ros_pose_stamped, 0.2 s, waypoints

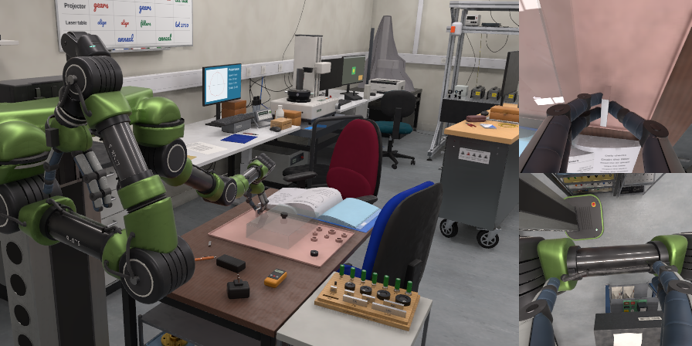R 252 -228 1261, 0 0 -100, 100 0 0, 126, tips 0 -75 146, 12 74 147, -12 74 147. L 23 938 798, 11 20 -97, -99 8 -9, 3, tips 0 10 144, 12 -10 146, -12 -10 146. Base. Camera 978 -836 1586, -45 84 -29, 88 48 3
right_pose: {position: {x: 0.2520, y: -0.2282, z: 1.2611}, orientation: {x: 0.707, y: 0.707, z: -0.001, w: 0.000}}
right_gripper: {position: 0.1261}
right_thumb: {thumb_x: 0.0000, thumb_y: -0.0749, thumb_z: 0.1456}
right_index: {index_x: 0.0115, index_y: 0.0736, index_z: 0.1467}
right_middle: {middle_x: -0.0115, middle_y: 0.0736, middle_z: 0.1467}
left_pose: {position: {x: 0.0234, y: 0.9381, z: 0.7981}, orientation: {x: -0.677, y: 0.727, z: 0.038, w: 0.108}}
left_gripper: {position: 0.0030}
left_thumb: {thumb_x: 0.0000, thumb_y: 0.0103, thumb_z: 0.1444}
left_index: {index_x: 0.0115, index_y: -0.0098, index_z: 0.1463}
left_middle: {middle_x: -0.0115, middle_y: -0.0098, middle_z: 0.1463}
base: {forward: 0.0000, left: 0.0000, turn_left: 0.000}

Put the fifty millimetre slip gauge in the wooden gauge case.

right_pose: {position: {x: 0.2517, y: -0.2284, z: 1.2670}, orientation: {x: 0.707, y: 0.707, z: -0.002, w: -0.001}}
left_pose: {position: {x: 0.0236, y: 0.9372, z: 0.8049}, orientation: {x: -0.677, y: 0.727, z: 0.038, w: 0.109}}
left_gripper: {position: 0.0000}
left_thumb: {thumb_x: 0.0000, thumb_y: -0.0084, thumb_z: 0.1341}
left_index: {index_x: 0.0115, index_y: 0.0055, index_z: 0.1390}
left_middle: {middle_x: -0.0115, middle_y: 0.0062, middle_z: 0.1392}
